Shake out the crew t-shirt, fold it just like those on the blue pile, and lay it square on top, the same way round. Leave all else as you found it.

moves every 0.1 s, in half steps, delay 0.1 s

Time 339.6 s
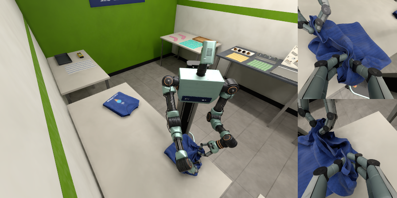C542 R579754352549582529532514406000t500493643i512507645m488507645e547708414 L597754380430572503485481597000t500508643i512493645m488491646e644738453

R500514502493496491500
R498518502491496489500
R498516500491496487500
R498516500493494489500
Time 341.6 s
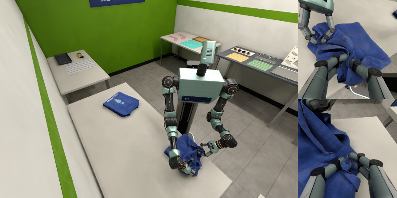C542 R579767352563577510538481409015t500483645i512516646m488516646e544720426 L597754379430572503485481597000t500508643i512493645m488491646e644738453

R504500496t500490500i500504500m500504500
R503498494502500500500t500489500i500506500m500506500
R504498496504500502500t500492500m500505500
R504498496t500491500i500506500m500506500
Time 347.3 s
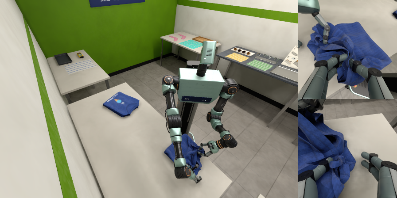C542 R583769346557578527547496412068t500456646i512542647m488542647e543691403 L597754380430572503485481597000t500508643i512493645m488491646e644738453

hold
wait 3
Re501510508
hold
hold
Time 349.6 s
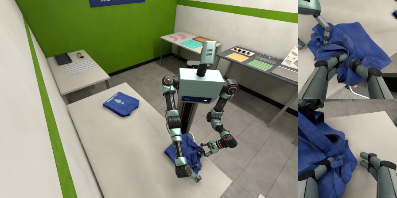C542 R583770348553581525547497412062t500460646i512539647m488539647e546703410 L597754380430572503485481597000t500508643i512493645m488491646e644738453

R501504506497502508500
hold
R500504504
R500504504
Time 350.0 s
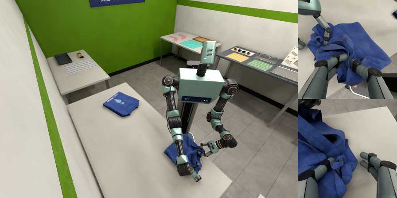C542 R583770348549584524546498411062t500460645i512539647m488539647e547705412 L597754380430572503485481597000t500508643i512493645m488491646e644738453

Rt500498500
R501506506
hold
hold
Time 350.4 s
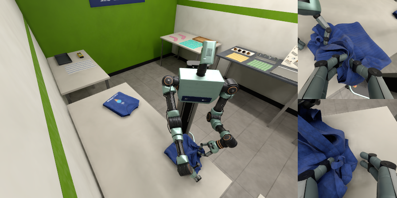C542 R583770348549584523546497411062t500460645i512539647m488539646e547705412 L597754380430572503485481597000t500508643i512493645m488491646e644738453

hold
Rm500499500
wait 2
Rt500502500i500498500m500498500
R501506508t500508499i500494499m500494500
R499506508t500516498i500488498m500488499
R499506510t500526494i500480496m500479497
R497506508t500525493i500480496m500478496
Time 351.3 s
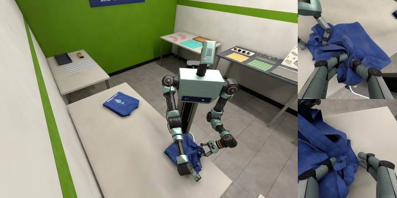C542 R583770348549584523546497411046t500469644i512531646m488534646e548706412 L597754380430572503485481597000t500508643i512493645m488491646e644738453

R497504508t500516496
R497504508t500505499i500495499m500492499
R497502508t500493504i500505502m500503502
Rt500485506i500512504m500510504
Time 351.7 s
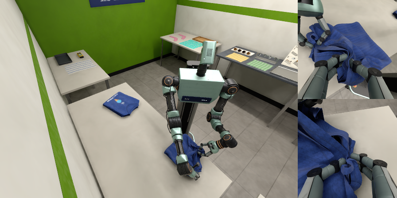C542 R582771349549584523546497411013t500487640i512516643m488518643e548708414 L597754379430572503485481597000t500508643i512493645m488491646e644738453

R497502508t500483506i500513504m500511504
R499502508t500486504i500507502
R499504510t500489503m500509503
R499506510t500494502i500498500m500505502
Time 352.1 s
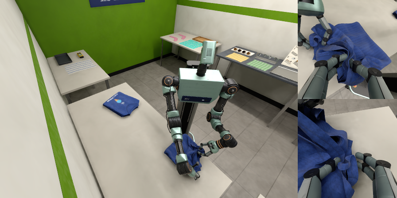C542 R582770350549584523546497411035t500474645i512527646m488525646e548708415 L597754380430572503485481597000t500508643i512493645m488491646e644738453

R497508510500500500500t500498501i500499500m500502501
Rt500509498i500494499m500494499
R497508510t500518494i500487497m500486496
R497508510t500521493i500485496m500482495
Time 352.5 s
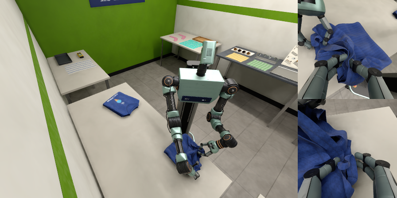C542 R582770350549584523546497411032t500476645i512524646m488526646e548710416 L597754380430572503485481597000t500508643i512493645m488491646e644738453

R497506508t500526488i500480493m500476492
R497504508500500500500t500519491i500484494
R497502508t500509497i500491497m500488497
R497504510t500502501i500496500m500493499
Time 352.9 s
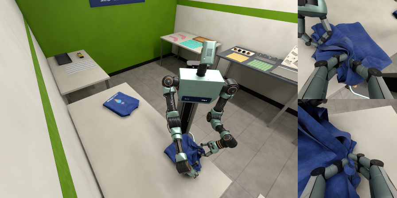C542 R581771351549584522546497411000t500496638i512509642m488511642e548712418 L597754379430572503485481597000t500508643i512493645m488491646e644738453

R499504510500500498500t500499502i500499501m500495500
R499506510t500501501i500497500m500494499
R497506510500500500500t500500501i500498500m500495500
R497508510500500500500t500506499i500494498m500491498
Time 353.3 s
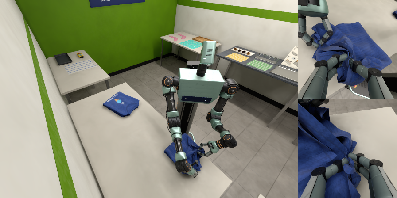C542 R581771352550584522546495411000t500495640i512510644m488511644e548713418 L597754380430572503485481597000t500508643i512493645m488491646e644738453

R497508512i500493498
R497508512500500498500t500512494i500488495m500485494
R497508512
R495508511t500516491i500484493m500480492
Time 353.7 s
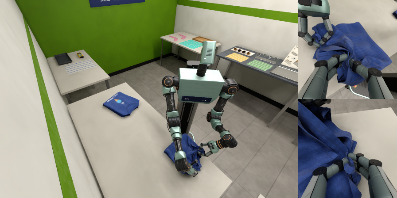C542 R581771353551584520546493412000t500496640i512509644m488511644e548715420 L597754380430572503485481597000t500508643i512493645m488491646e644738453

R495508511t500517490i500484492
R495508511i500484492
R495508513t500517490i500483492m500480491
hold
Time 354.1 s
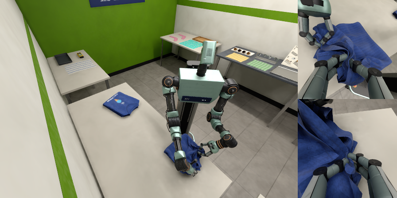C542 R580771354551584520546493412000t500497640i512508644m488510645e548716421 L597754380430572503485481597000t500508643i512493645m488491646e644738453

hold
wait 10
R498494504500500500500
R496490504
R496484502m500480491
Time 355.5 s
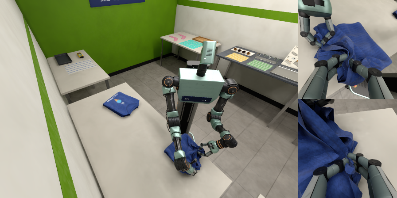C542 R580770354551584520546493412000t500496641i512508644m488509645e548717422 L597754379430572503485481597000t500508643i512493645m488491646e644738453

R496482502502500500500t500513493i500486494m500484493
R498478500t500508497i500491497m500489496
R496476498t500504499i500494498m500492497
R492478499t500505498
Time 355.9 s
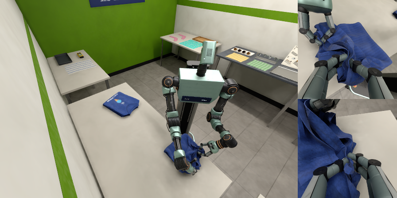C542 R579767354551584521546494411000t500496641i512508645m488509645e548716422 L597754380430572503485481597000t500508643i512493645m488491646e644738453

R486480498498502500500t500506498i500493497m500491497
R483482496
R481482496498504498500
R484482498t500507497i500492497m500490496
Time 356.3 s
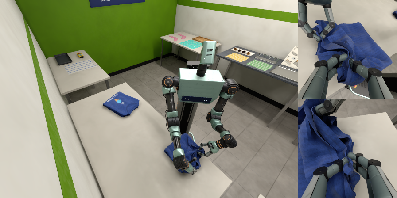C542 R577763353551584519545493411000t500495642i512509645m488509646e547716422 L597754380430572503485481597000t500508643i512493645m488491646e644738453

R484484498
R483482496498502500500
R483482496
R484482498498502498500
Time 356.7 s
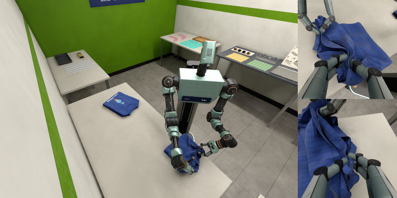C542 R573760352552584517543492410000t500495642i512509646m488509646e544716421 L597754379430572503485481597000t500508643i512493645m488491646e644738453

R483480496498502498500
R483482496498504498500
R483482496
hold
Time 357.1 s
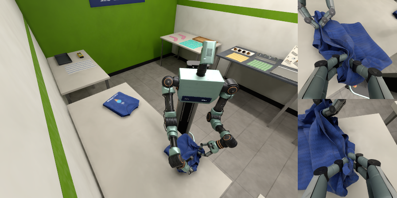C542 R570756351553583515542490410000t500495642i512509646m488509646e542716421 L597754380430572503485481597000t500508643i512493645m488491646e644738453

R496494500
hold
hold
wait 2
R496494498
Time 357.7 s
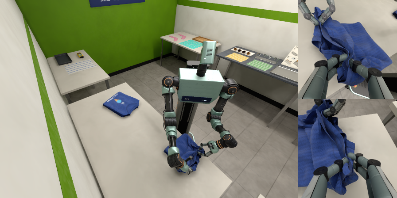C542 R569755350553583515541490410000t500495642i512509646m488509646e541716421 L597754379430572503485481597000t500508643i512493645m488491646e644738453

R491490495
R489488493
R489490495
R494492497
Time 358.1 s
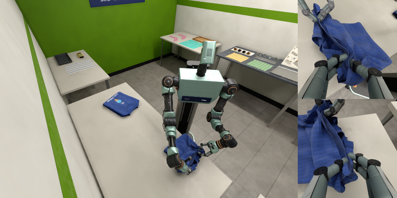C542 R567754349553583515541490410000t500495642i512509646m488509646e540714419 L597754379430572503485481597000t500508643i512493645m488491646e644738453

hold
hold
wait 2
R500496502 L500496502
R500486502e500488498 L500486502e500488498
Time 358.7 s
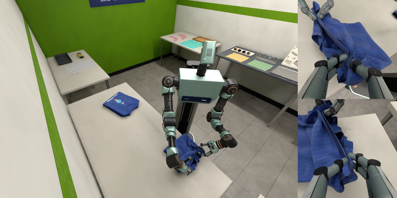C542 R567753348553583515541490410000t500495642i512509646m488509646e540714419 L597754380430572503485481597000t500508643i512493645m488491646e644738453

R500474502e500474498 L500474502e500474498
R500460504e500460498 L500462502e500462498
R500452504e500454498 L500452502e500456496
R500440502e500452496 L500442502e499454492
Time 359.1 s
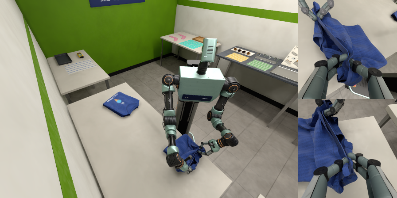C542 R567748348553583515541490410000t500495642i512509646m488509646e540710419 L597748379430572503485481597000t500508643i512493645m488491646e644734453

R500446502e500452496 L500444502e499456494
R500452502e500454498 L500452502e500456496
R500458502e500454498 L500458502e500456498
R500452502e500452498 L500456502e500456498
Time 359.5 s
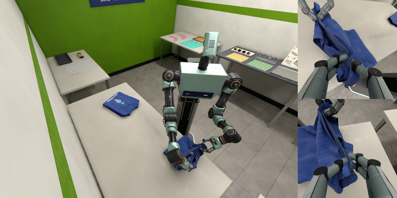C542 R567737348553583515541490410000t500495642i512509646m488509646e540701419 L597738379430572503485481597000t500508643i512493645m488491646e644725452

R500454502e500454498 L500454502e500456498
R500456502e500454498 L500456502e500456498
R500456502e500454498 L500456502e500456498
R500456502e500454498 L500458504e500456498
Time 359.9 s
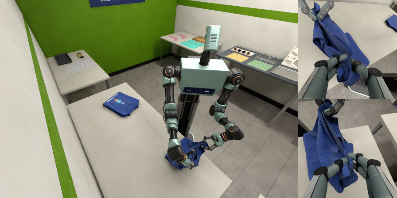C542 R567727348553583515541490410000t500495642i512509646m488509646e540690419 L597728379430572503485481597000t500508643i512493645m488491646e644713452

R500452502e500454498 L500452502e500456498
R500454504e500454498 L500454502e500456498
R500456504e500456498 L500456502e500456496
R500458502e498454498 L500458502e502456498
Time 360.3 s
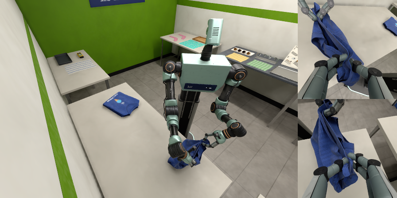C542 R567719349553583515541490410000t500495642i512509646m488509646e540681419 L597719379430572503485481597000t500508643i512493645m488491646e644704452

R500456502e498452498 L500456502e502456498
R498462502e498454498 L500462502e502456500
R498472504e498462498 L500474504e502464502
L500488504
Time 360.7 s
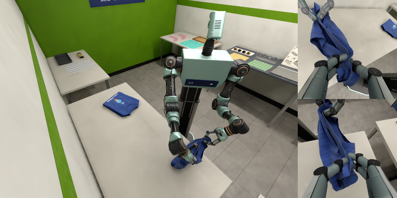C542 R567711348553583515541490410000t500495642i512509646m488509646e540672419 L597712379430572503485481597000t500508643i512493645m488491646e644696453

R500494502
hold
hold
hold
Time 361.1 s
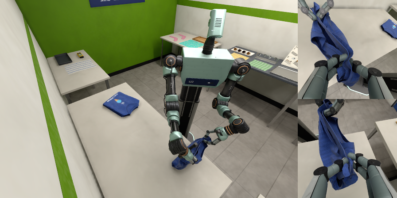C542 R567711348553583515541490410000t500495642i512509646m488509646e540672419 L597712379430572503485481597000t500508643i512493645m488491646e644695453

R500496504
hold
hold
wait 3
R496490500496504498500 L502488496498502500500
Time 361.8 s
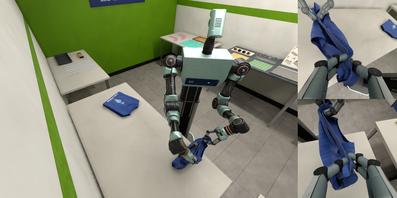C542 R567711348553583515541490410000t500495642i512509646m488509646e540672419 L597712379430572503485481597000t500508643i512493645m488491646e644695453

R494482497492508499500 L505478489494504499500
R492476497490510497500 L506474483492506499500
R490476497492508497500 L504474481492506499500
R489474495492510497500 L504474479490506501500
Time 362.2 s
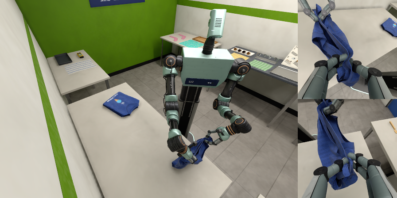C542 R565707347555583507536484408000t500495642i512509646m488509646e538674421 L598707376431572502488486598000t500508643i512493645m488491646e645695449

R489472495490510497500 L502474480490506499500
R487472495490510497500 L504472477488506499500
R487472495490510497500 L501470476488508499500
R485472496488512499500 L501472474486508501500
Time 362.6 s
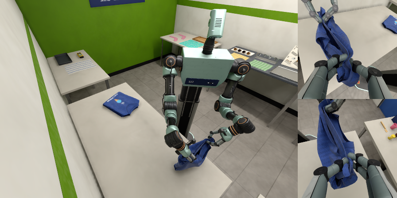C542 R563702345557582497529477407000t500495642i512509646m488509646e536676423 L599702371431572500493494600000t500507643i512493645m488491646e645694443

R485472496488512499500 L499472472486508501500
R485472496488512497500 L499472472486508499500
R483470494488514497500 L497470470486508499500
R479472494486514499500 L495472468484508500500
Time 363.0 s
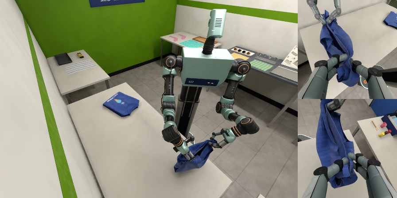C542 R560697343557581485520469407000t500495642i512509646m488509646e534679426 L598697364431572497499503600000t500507643i512493645m488491646e645692437

R479472494486514501500 L492472467482508502500
R481472494486514499500 L492472467482508502500
R479474494486514499500 L492474465482510502500
R477476494486514501500 L490474463480510502500
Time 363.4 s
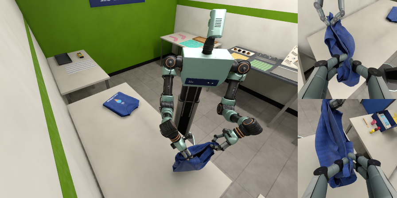C542 R556692342555579473512461409000t500495642i512509646m488509646e532680428 L597692358430571493504514599000t500507643i512493645m488491646e645690432

R477476494486514501500 L486476463480510502500
R477478496486516501500 L484478463480510502500
R476478497486516503500 L484478463480510502500
R476478497486516503500 L482478464478508502500
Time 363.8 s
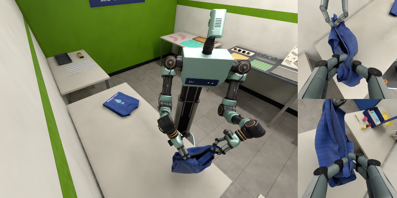C542 R551688340550577460503452412000t500495642i512509646m488509646e530682432 L594688350428569489511527596000t500507643i512493645m488491646e643687426

R476480497486516503500 L482480464478508502500
R476484497486516503500 L480482462478510504500
R476484497486516503500 L478486464480510504500
R476486499486516503500 L476486464480510504500
